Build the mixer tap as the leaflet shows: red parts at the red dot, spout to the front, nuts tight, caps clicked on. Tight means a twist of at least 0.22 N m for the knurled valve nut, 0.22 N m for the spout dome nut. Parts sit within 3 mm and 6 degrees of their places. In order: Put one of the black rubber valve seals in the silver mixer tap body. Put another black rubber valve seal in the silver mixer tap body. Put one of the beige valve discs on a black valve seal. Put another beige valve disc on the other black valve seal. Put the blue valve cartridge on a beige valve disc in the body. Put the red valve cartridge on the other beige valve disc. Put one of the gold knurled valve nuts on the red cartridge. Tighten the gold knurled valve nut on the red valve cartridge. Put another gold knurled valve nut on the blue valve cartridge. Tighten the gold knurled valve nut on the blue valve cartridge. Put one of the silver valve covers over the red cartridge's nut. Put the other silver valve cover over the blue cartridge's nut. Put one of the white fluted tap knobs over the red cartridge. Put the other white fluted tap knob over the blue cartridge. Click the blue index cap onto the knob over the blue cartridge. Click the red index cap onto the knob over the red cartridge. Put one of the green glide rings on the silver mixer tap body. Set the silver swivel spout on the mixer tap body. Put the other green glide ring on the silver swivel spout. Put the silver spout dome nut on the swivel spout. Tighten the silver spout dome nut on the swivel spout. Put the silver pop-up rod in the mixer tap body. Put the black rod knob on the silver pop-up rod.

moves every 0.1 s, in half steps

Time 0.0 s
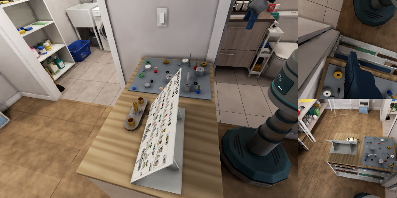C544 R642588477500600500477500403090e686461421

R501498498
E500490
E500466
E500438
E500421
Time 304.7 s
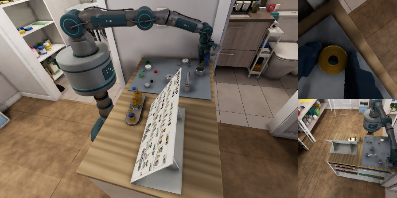C544 R592649482523597502538493408044e485561477

R490470498
R492464498
R490462498499500502500
R490458498
R490454498
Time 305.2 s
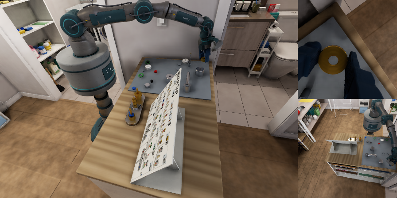C544 R591640481522597502538493408044e485552477

R490450498
R490444498
R488442497
R486438496
R481436493500498500500
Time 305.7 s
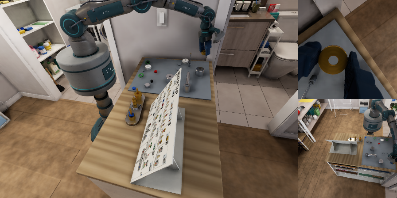C544 R590626481522597502539493408044e483539477

R469440490500488500500
R457450484500476500500
R446468479502468501500
R439482478502464501500
R435492478502462501500
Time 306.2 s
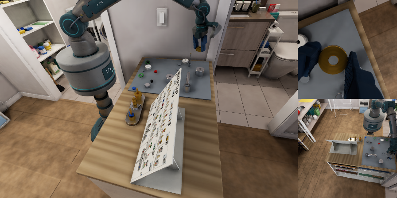C544 R577618476522597508560493421044e476518473

R434494477502460501500
R434496475501460501500
R433496476501462501500
R433496475498462501500
R434496476498460501500
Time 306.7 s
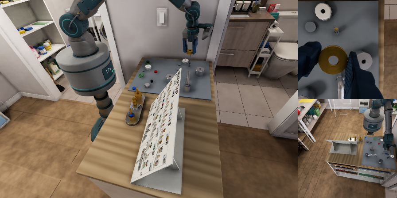C544 R561618470517597514584493447044e469505468

R434496477501460502500
R434496476501460502500
R433498476501462502500
R435498476501462502500
R435498474501460502500
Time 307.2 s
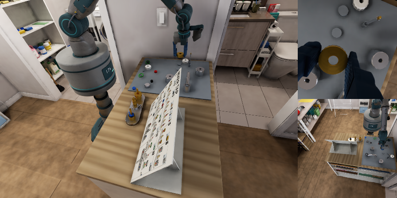C544 R544618464511597520598493480044e463497463

R436498474500460502500
R433500476500460502500
R433500477500462502500
R433500474500462502500
R434500474500460502500
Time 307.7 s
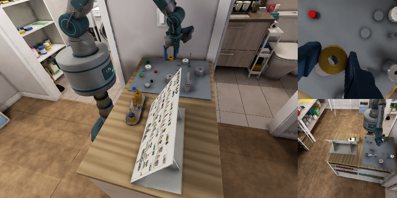C544 R527618457503597523599494516044e457491459

R436500473500460502500
R436500474500462502500
R435500473499462502500
R436500472499460502500
R436500471499460502500
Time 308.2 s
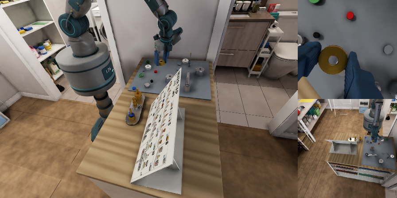C544 R511619450494597522586494550044e452487455

R436500474499462502500
R435502475499462502500
R434500474499462502500
R435500473500460500500
R436502473500460500500
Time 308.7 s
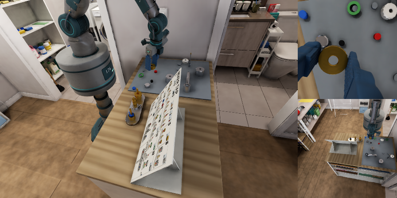C544 R495620444488597519566494575044e447483452

R436502472498462501500
R438502470498462501500
R440500466498460501500
R446500460498460501500
R454500452499462503500
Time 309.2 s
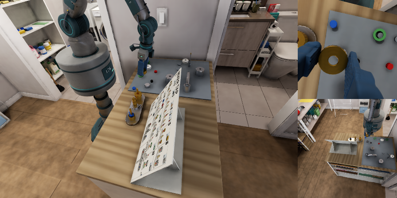C544 R479621434482598512532494595044e442480449

R461502446499462503500
R470502440498462501500
R474500438498460500500
R477498436498460500500
R478498435498462500500
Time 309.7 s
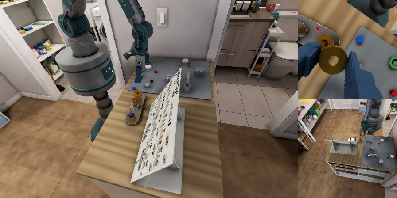C544 R472622417478598505497494600044e439480442

R478498435498462500500
R479498437498460502500
R477498437496460501500
R477496436496462499500
R477496437498462499500
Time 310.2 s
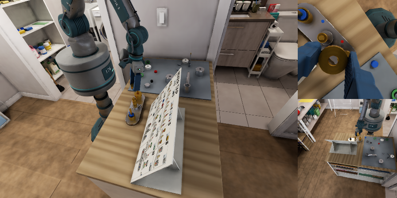C544 R466622400478598496462495592044e436481436

R478496437498462499500
R479498438498460499500
R479498441497460501500
R480498445497462501500
R483498448497462500500
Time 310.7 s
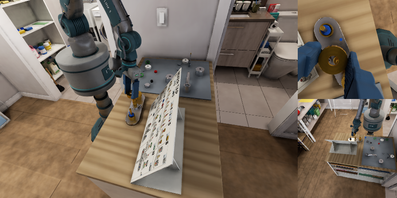C544 R461622385481598489434495575044e432482430

R484498452499462499500
R486498456499460499500
R487498459498460501500
R489500464498464501500
R489504469499474498500
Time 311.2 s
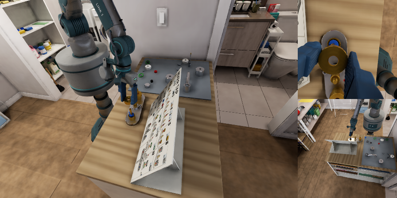C544 R458623372486598483411495545044e429483425

R490508476499486498500
R493512485
R498514494
R497514499
R496510502
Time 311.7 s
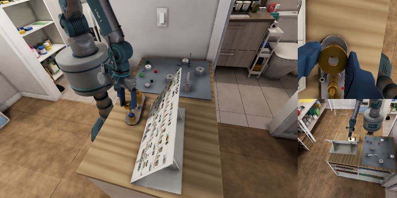C544 R457627369487598482409496542044e429485421

R497506503
R499502503
R499500503
hold
hold
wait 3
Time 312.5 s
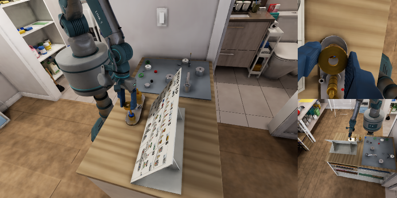C544 R456628369487598482409496542044e430486421

R501498506
hold
hold
R499496503
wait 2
R501502502
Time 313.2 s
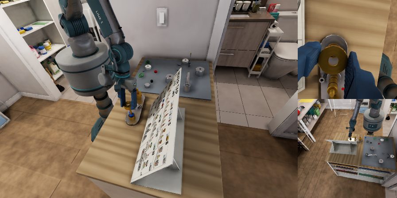C544 R457628369487598482409496542044e430486421

R501510502
R503516501498500501500
R502516499
R502514499498500501500
R500514500
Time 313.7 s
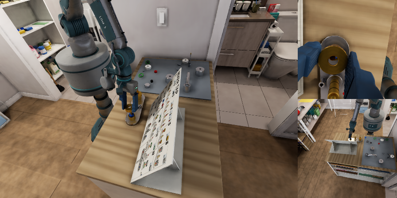C544 R458633369486597482409495542044e432489419

R500510500498500501500
hold
R499496503
R499496503500500500500
R499496503
hold
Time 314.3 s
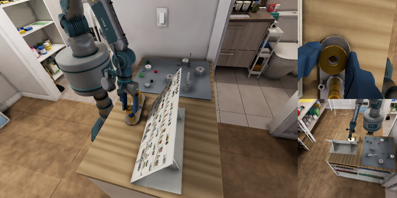C544 R458634368486597481409495542044e433491418

R499498503
R499500503
R499502503
R499504503
R499504503
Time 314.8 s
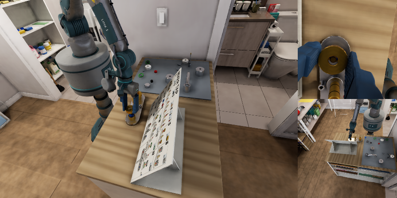C544 R458635369486597481410495542044e434491418

R499504503
R499506503
R499508503
R499508503
R499506503
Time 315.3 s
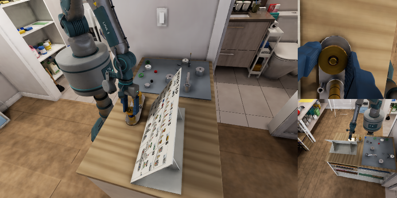C544 R458638368486597481409495542044e435493417

R498508501
R498510501
R497510503
R499508503
R499506503
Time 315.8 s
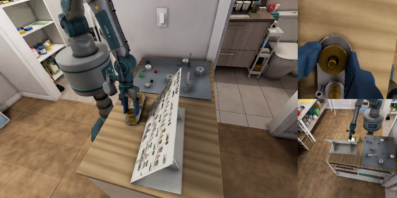C544 R458641368486597481410495542044e436495415

R499506503
R499504503
R499504503
R499502503
hold
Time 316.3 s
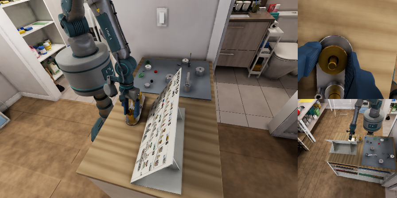C544 R458643368486597481410495542044e437496415

R498498501
R496500502
hold
R499498503
R499498503
hold
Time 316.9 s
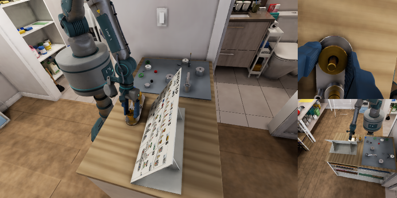C544 R458644368486597481409495542044e437497414

R499500503
hold
hold
R499496503
hold
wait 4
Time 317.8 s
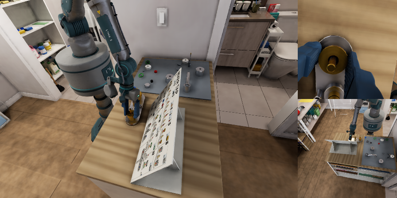C544 R458644368486597481410495542043e437497414

R501496506500516500500
R502496510500532500500
R502496510500538500500
R503498510500538500500
R504498509500538500500
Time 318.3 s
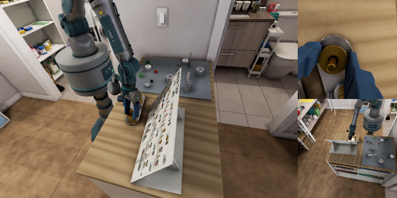C544 R458644370481597486425495566043e439498414

R504498509500538500500
R505498509500538500500
R506498508500538500500
R506498508500536500500
R507498508501536498500
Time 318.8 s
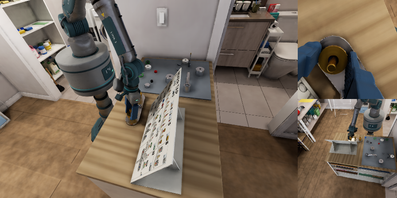C544 R460644371477597493452495588043e440501413

R509498508499538497500
R509498509498538499500
R508498506500538500500
R509496505501538498500
R509498505501538498500
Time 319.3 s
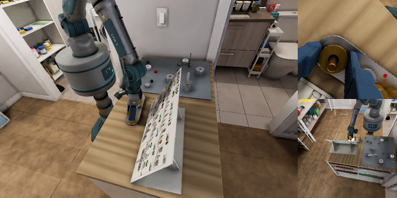C544 R462644373476597501485495599043e440503412

R507498504500538500500
R507498505500538500500
R508498505500538498500
R508498504500538498500
R506496504500538498500
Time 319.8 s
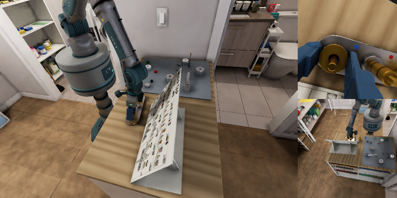C544 R464644373478597509520495598043e440505410

R506496503500538500500
R507498503500538500500
R507498502500538500500
R507498502500538500504
R507498501500538500500
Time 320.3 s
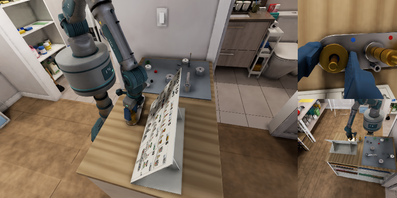C544 R466644372482597516552495585042e439506408

R505498502499538498500
R506498501499538498500
R506498501500538500500
R506498501500538500500
R506498500500538500500
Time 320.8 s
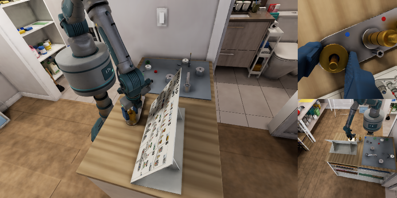C544 R467644371489597521578495563042e438507406

R506498500500538500500
R506498499500540500500
R506498499500540500500
R505498499500538500500
R505498498500538500500
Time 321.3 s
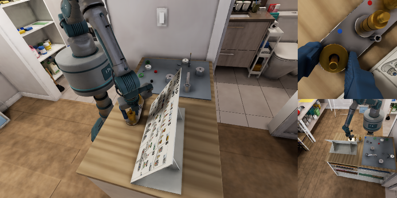C544 R468644369496597523595496532043e435508404

R505498498499538497500
R505498497499538497500
R503498497500540500500
R503498496500540500500
R502498496500540498500
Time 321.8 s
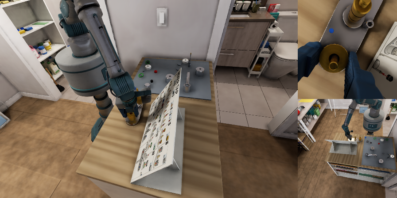C544 R469644367505597523600496498043e433507402

R504498496500538498500
R504498496500538500500
R504498496500538500500
R501498496498538498500
R501496496498530499500
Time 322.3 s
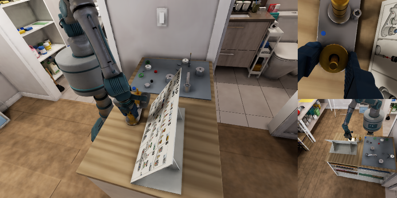C544 R469644366512597520594496465043e430506402

R501496497499520498500
R502496499499514498500
R502498499500512500500
R502498499500512500500
R502496499499516498500
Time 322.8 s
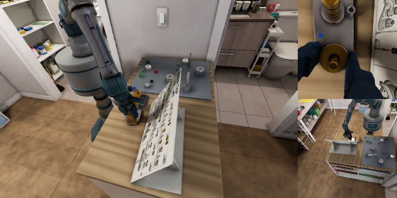C544 R469644365514597519589496455042e429505401

R501496497499524498500
R500496496499532498500
R499496494497538499500
R497496495497540499500
R496498495499540498500
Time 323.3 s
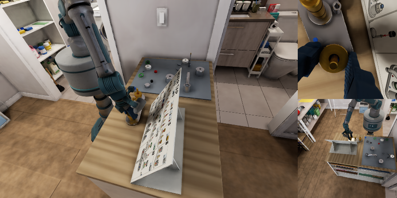C544 R468644364519597513570495429042e428503402

R496498495500538500500
R496498496500538500500
R495498496500538500500
R495496496498540499500
R495498497498540499500
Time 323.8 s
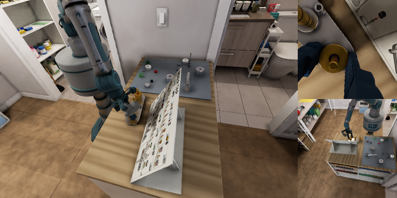C544 R467644362523597506542495409042e426501402

R496498495500538500500
R495498496500538500500
R495496496498538499500
R493496496498538499500
R495496497498530502500
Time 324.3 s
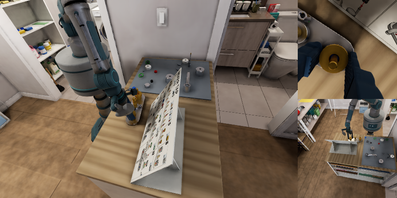C544 R465645362524597498510496401042e425499404

R496496497498520502500
R498496498498514500500
R498496498498512498500
R498496498498512500500
R496496498498516500500
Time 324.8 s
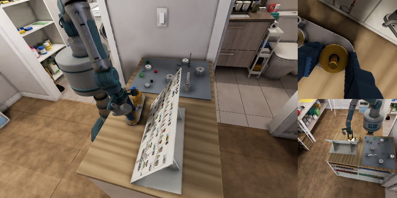C544 R464645362523597495497496400042e425499404

R496496498498524500500
R492496498498534500500
R492496499498538500500
R492496497498538500500
R491496498498538500500
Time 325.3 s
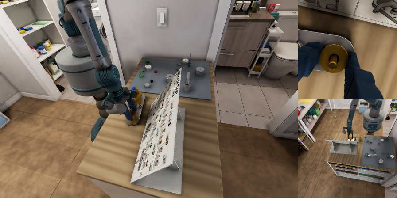C544 R463645362520597489471496404042e426497406

R494496500498536501500
R496496499497524499500
hold
hold
hold
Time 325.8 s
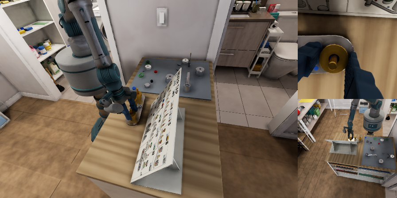C544 R462645362518597486455495411042e427497407

R499496494500500500515
R498496492500498500511
R501496488498486501500
R505496487499470503500
R506498498502462504500
